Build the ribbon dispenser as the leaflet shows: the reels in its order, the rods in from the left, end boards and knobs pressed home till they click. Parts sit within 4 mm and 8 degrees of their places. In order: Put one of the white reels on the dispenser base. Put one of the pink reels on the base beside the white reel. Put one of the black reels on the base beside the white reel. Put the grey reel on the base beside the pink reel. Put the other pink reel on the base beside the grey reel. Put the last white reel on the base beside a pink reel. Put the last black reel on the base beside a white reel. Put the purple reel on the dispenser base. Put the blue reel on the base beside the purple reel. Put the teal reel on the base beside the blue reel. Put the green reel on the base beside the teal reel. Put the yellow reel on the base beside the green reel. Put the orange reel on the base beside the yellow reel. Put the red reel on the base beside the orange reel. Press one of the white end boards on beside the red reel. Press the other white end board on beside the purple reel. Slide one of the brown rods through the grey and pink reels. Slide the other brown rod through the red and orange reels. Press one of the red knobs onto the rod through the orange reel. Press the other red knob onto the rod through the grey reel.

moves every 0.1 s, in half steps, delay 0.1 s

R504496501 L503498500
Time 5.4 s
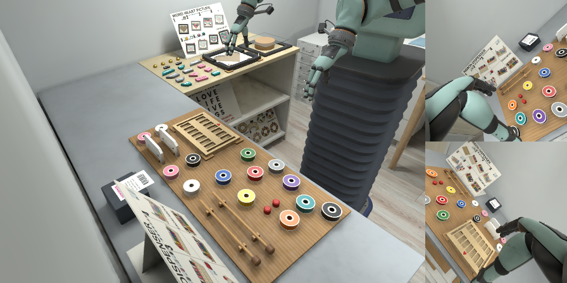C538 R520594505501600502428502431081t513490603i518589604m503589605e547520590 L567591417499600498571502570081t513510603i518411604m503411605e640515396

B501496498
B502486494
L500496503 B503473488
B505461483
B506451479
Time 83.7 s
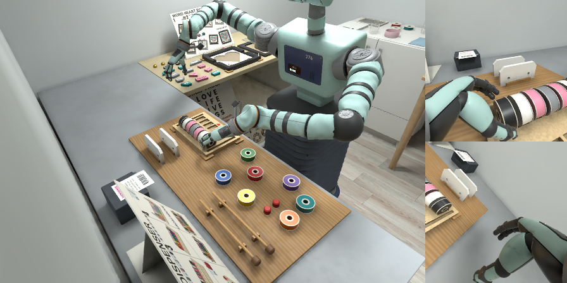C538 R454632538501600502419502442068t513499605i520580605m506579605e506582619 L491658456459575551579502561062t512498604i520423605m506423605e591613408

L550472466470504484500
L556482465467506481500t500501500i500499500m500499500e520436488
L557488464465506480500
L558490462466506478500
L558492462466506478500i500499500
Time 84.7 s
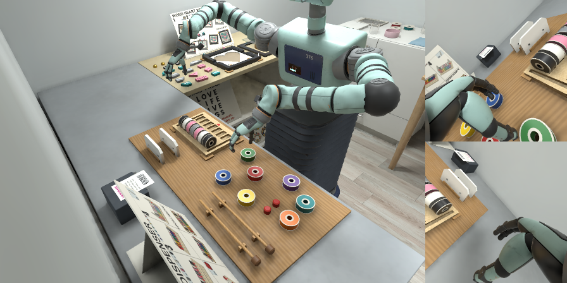C538 R454632538501600502419502442068t513499605i520580605m506579605e506582619 L521653435492600498586508550066t512500604i520422605m505421605e603590403

L557502464465504480500i500499500e510480500
L557502464465504480500e510480500
L559504465465506480500e510484500
L559506465466506478500
L557508466468504480500
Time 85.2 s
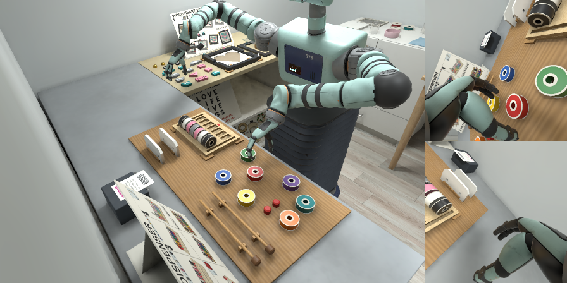C538 R454632538501600502419502442068t513499605i520580605m506579605e506582619 L538655422510593464591507542068t512501604i520421605m505421605e607585403

L557510466467504481500
L557512464465506480500
L554516464465504480500
L546520470471504482500
L537522479477504487500
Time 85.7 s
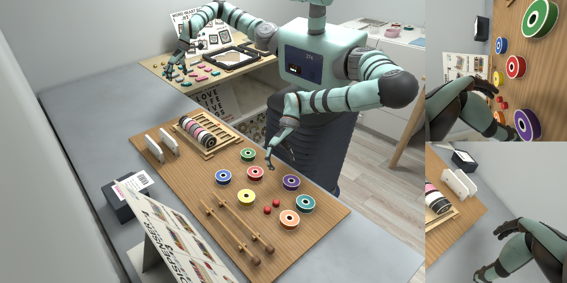C538 R454632538501600502419502442068t513499605i520580605m506579605e506582619 L553659412522575437593503536068t512501604i520421605m505421605e609587402

L522514489
L508504496497500498500
hold
hold
L504518495
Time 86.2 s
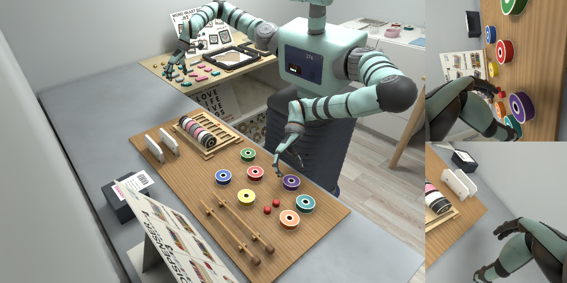C538 R454632538501600502419502442068t513499605i520580605m506579605e506582619 L555661410524571433594502535068t512501604i520421605m505421605e609589401

L506538489e490522500
L506538489
L503528492t500497500i500503500m500503500
L504518495t500495501i500502500m500502500
L505514497t500497500i500502500
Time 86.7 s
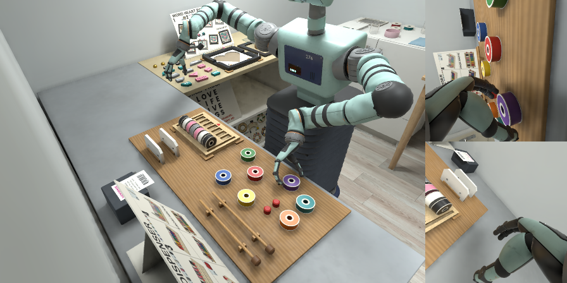C538 R454632538501600502419502442068t513499605i520580605m506579605e506582619 L556670408524570433593502536064t512499604i520423605m505422605e608594401

L504508498t500494500i500505500m500506500
L503504500t500492500m500510500
Lt500495500i500505500m500505500
Lt500496500i500506500m500505500
Lt500501500m500499500
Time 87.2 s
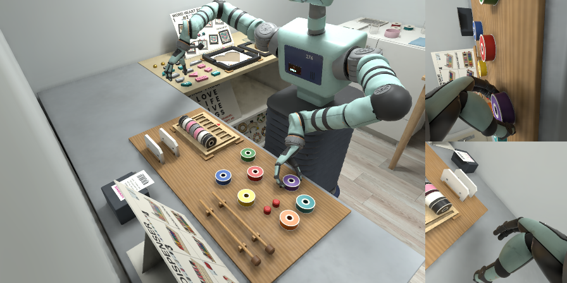C538 R454632538501600502419502442068t513499605i520580605m506579605e506582619 L556671408524570433594502535054t512494604i520428605m505428606e608595401

Li500506500
Lt500496500i500502500m500502499
Lt501489500i500503500m500505499
Lt501483499i500506500m500507499
Lt501485499
Li500507500m500508499
Li500508500
hold
L499496504
L484482523506498505500
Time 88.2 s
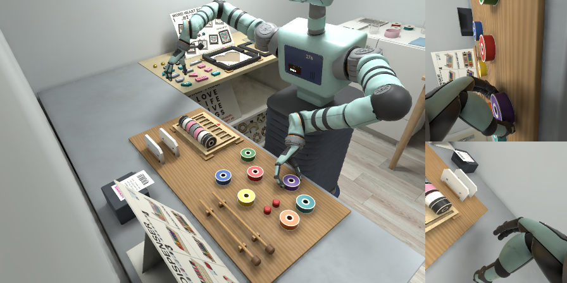C538 R454632538501600502419502442068t513499605i520580605m506579605e506582619 L556671408524571433594502535051t513492605i520428605m505429605e608595401

L464466545515498510500
L451464565522498515500
L442470579528498520500e458486515
L438474581532498520500e455490518
L439478580534498522500e462500516
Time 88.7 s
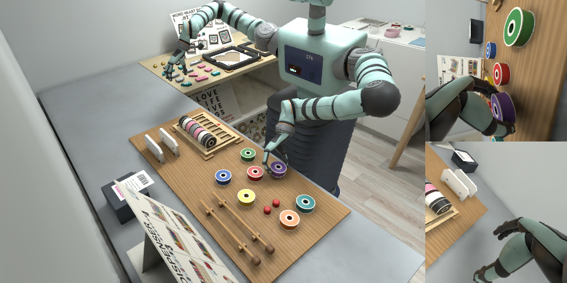C538 R454632538501600502419502442068t513499605i520580605m506579605e506582619 L542664426514586451592507538051t513492605i520429605m505429605e598591405

L439480577533498523500e461506517
L439480577533498523500e464508517
L439484577534498522500e462514519
L439484577534498522500
L438488578533498523500
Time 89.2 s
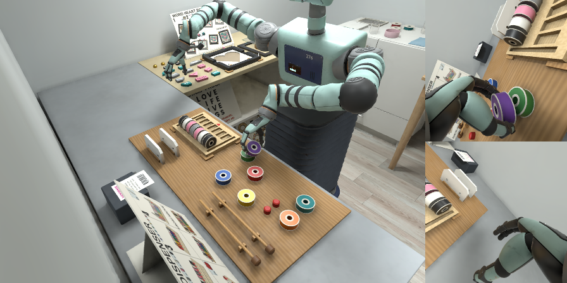C538 R454632538501600502419502442068t513499605i520580605m506579605e506582619 L524660449497598480589512544051t513492605i520429605m505429605e587594410

L438488578533498523500
L441490578534498525500
L441490578534498525500
L441492578533498523500e462538531
L439494580533498523500e461540536
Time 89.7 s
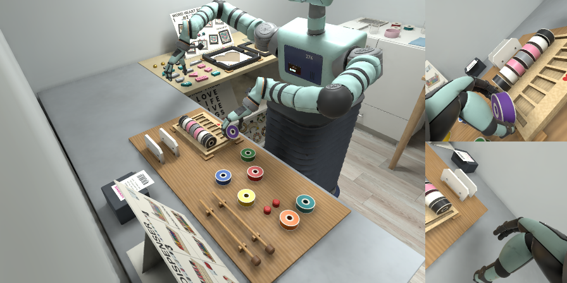C538 R454632538501600502419502442068t513499605i520580605m506579605e506582619 L507658470479597507585515550051t513492605i520429605m505429605e576603418

L439496580533496523500e465550538
L439498580534496525500e466556542
L439498580534498525500e468556546
L442500576533498523500e471556549
L447504570528498522500e475554551
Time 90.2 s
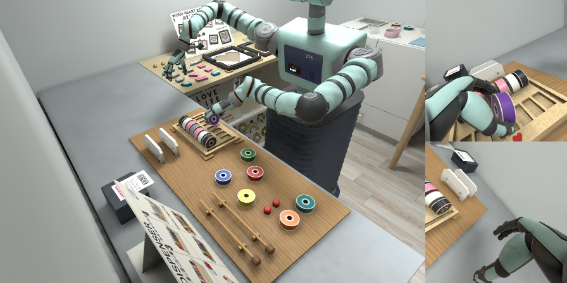C538 R454632538501600502419502442068t513499605i520580605m506579605e506582619 L487657495458583537580515558051t513492605i520429605m505429605e566616430

L454508561522498517500e479546549
L467510545514498511500e482532545
L478510531
L490506515
L500500503499500502500
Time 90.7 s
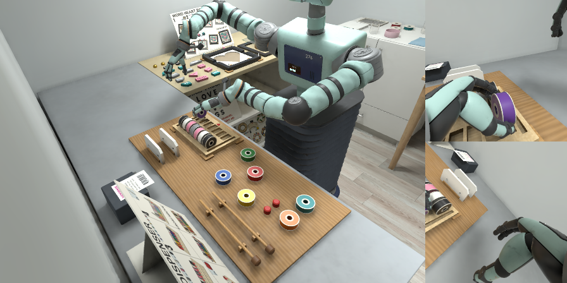C538 R454632538501600502419502442068t513499605i520580605m506579605e506582619 L478660507452575545579514560051t513492605i520429605m505429605e562623440

hold
hold
L503504500503502502500
L503510500503504502500
L503508500503502502500
